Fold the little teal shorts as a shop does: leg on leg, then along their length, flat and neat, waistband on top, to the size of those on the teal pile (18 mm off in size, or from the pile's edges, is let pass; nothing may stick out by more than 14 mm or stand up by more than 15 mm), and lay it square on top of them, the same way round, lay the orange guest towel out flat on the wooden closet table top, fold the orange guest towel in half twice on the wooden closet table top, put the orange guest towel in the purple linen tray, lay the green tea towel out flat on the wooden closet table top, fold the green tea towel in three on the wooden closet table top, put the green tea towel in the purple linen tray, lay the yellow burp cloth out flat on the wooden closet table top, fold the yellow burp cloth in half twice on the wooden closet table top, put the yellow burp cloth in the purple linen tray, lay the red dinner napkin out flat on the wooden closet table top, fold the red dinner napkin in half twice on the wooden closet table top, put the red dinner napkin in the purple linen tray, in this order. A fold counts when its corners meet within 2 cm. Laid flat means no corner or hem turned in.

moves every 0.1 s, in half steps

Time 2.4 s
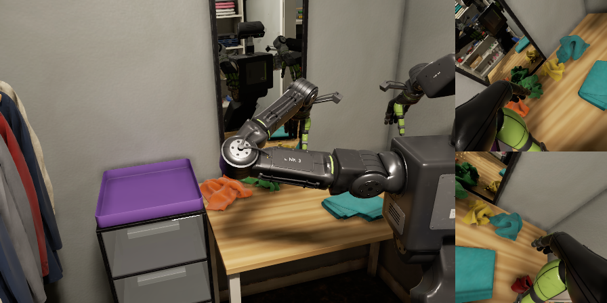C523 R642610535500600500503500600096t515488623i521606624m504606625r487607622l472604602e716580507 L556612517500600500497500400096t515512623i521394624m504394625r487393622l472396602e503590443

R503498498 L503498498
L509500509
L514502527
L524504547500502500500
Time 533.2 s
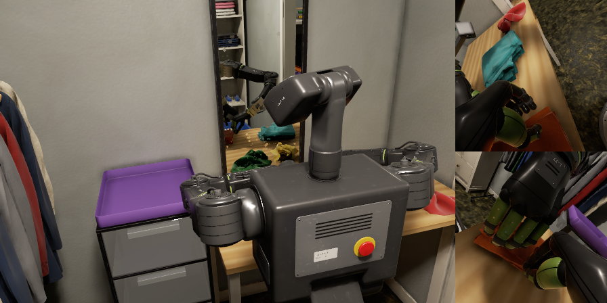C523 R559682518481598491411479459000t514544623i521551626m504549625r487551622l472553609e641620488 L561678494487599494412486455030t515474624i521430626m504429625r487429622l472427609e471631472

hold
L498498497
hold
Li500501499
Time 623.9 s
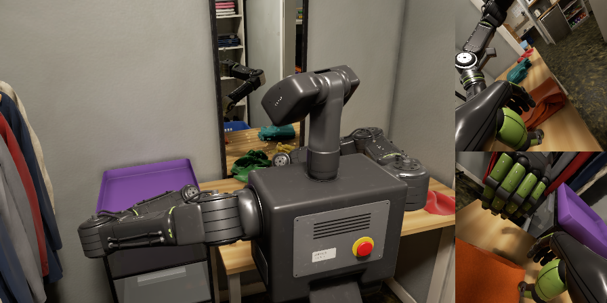C523 R513681516493600499402493483043t515518624i521576626m504576625r487576622l473578609e608611502 L502673483533594509409534477040t515481624i521426625m504426625r487426622l472424609e417626419

L496500498499500498500
R504498499
L503498498
hold
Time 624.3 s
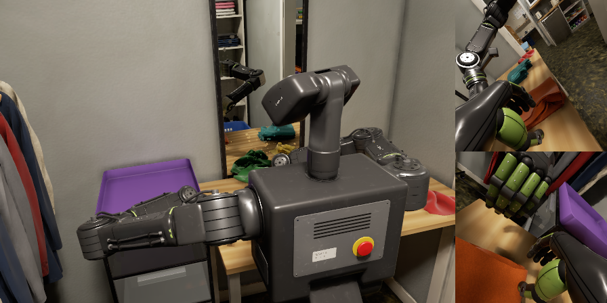C523 R513681516493600499402493482043t515518624i521576626m504576625r487576622l473578609e608611502 L502674483533594509409534476040t515481624i521426625m504426625r487426622l472424609e417626418

hold
R502506496
R501514494
R501522494
R501526494
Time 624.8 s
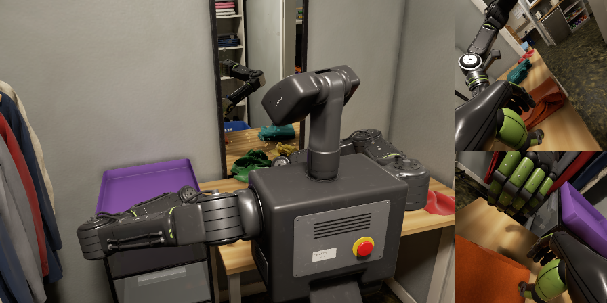C523 R513684515493600499402493482043t515518624i521576626m504576625r487576622l473578609e607613502 L502674483533594508409534476040t515481624i521426625m504426625r487426622l472424609e417626418

R502524493
R504516495
R503508498
hold
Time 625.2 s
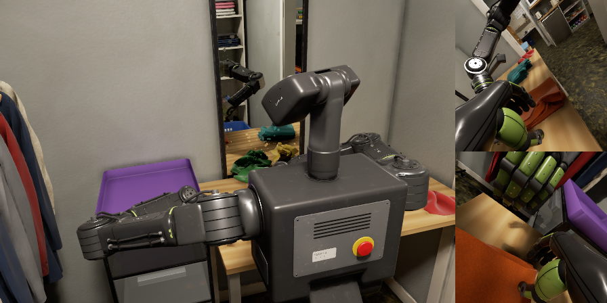C523 R513688514493600499402493482043t515518624i521576626m504576625r487576622l473578609e607615501 L502674483533594508409534476040t515481624i521426625m504426625r487426622l472424609e417626418

hold
Rt501501500i500499500r500496500l500496500
Rm500499500r500499500l500499500
R503500498t501503500i500496500m500496500r500497500l500497500
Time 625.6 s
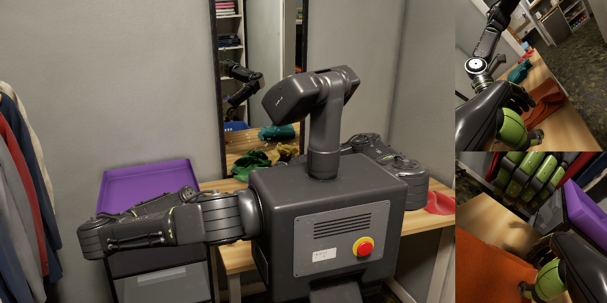C523 R513688514493600499402493482042t515519624i521575626m504576625r487574622l473576609e607615501 L502674483533594508409534476040t515481624i521426625m504426625r487426622l472424609e417626418

Rt501504500i500497500m500499500r500496500l500496500
R506498498t500504500i500495500m500496500l500497500
R506498498t500504500m500496500l500497500
R507498500t500502500m500499500r500496500l500496500
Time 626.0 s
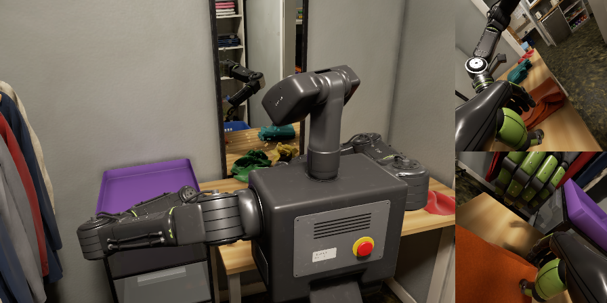C523 R514688514493600499402493482033t515522624i521570626m504571625r487570622l473572609e608615501 L502674483533594508409534476040t515481624i521426625m504426625r487426622l472424609e417626418

R509500499t501508499i500495499m500498500r500495500l500495500
R510500500t501514497i499492498m500496499r500495500l500495500
R510500500t502516497i499491498m500495499
R510498500t501513497i500493499m500495499r500497500l500497500e503494500
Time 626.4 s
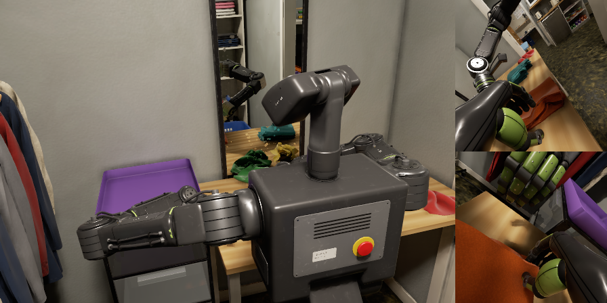C523 R516689515493600499402493482013t516536622i520562624m504567624r487565622l473567610e609616501 L502674483533594508409534476040t515481624i521426625m504426625r487426622l472424609e417626418

R509498499t501508498i500495499m500496499r500497500l500497500e503494500
R508498501t500506498i500495499m500495499r500496500l500496500
R510498500i500495499l500496500
R510498500t500506499i500495499m500497500r500497500
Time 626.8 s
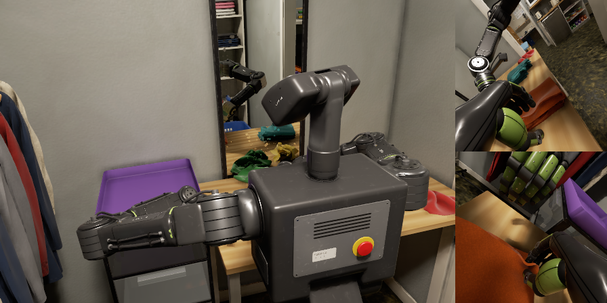C523 R517689515493600499402493482007t516539621i521559624m504563624r487560622l473562609e611615501 L502674483533594508409534476040t515481624i521426625m504426625r487426622l472424609e417626418

R507498500i500495499m500497500l500498500
R507498500t501507498i500494499r500498500l500498500
R504498499t501507497i500493498m501496499r500497500l500497500
Rt500508497
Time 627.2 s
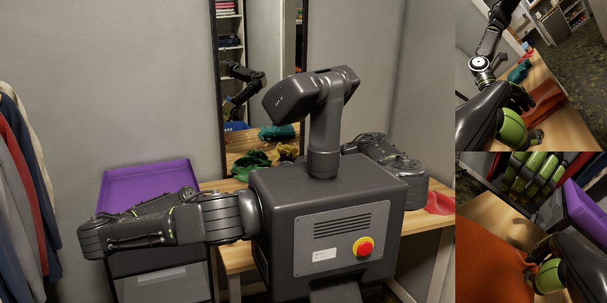C523 R518689515493600499402493482005t516539622i521559624m504561624r487557622l473559610e611615501 L502674483533594508409534476040t515481624i521426625m504426625r487426622l472424609e417626418

Ri499493498m500496499
hold
Rr500499500l500499500
Rt501509497i500492498
R504496499500500503500r500499500
R506492501501500504500m500497499l500499500
R510488500499500506500t500510497m500496499r500499500
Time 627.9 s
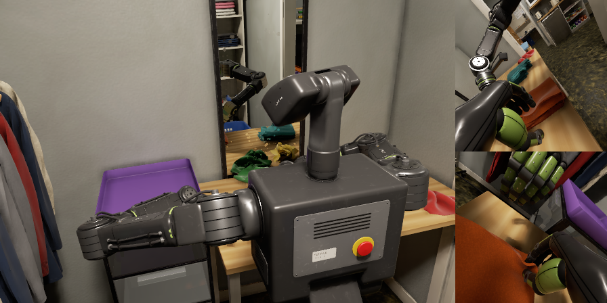C523 R518688515491600499402491482005t516539622i521558625m504560624r487556622l473558609e612615501 L502674483533594508409534476040t515481624i521426625m504426625r487426622l472424609e417626418

R513482501499500506500i499492497l500499500
R513476501499500506500r500499500l500499500
R514470502499500506500t500511496i500491497r500499500
R515466504499500506500i500491497m501496499l500499500
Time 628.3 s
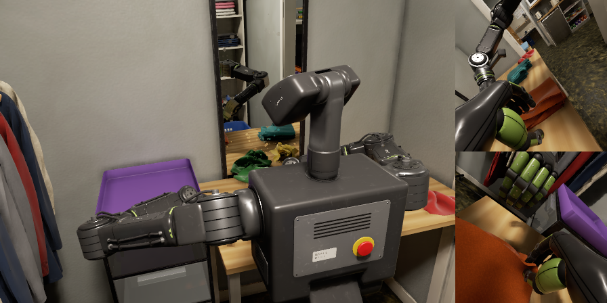C523 R520684516487599498402487483004t516540622i521558625m503559625r487555622l473556609e617615500 L502674483533594508409534476040t515481624i521426625m504426625r487426622l472424609e417626418

R520462503499500506500r500499500
R520458503499500506500
R518464501499500506500
R514470499i499490497e515488497
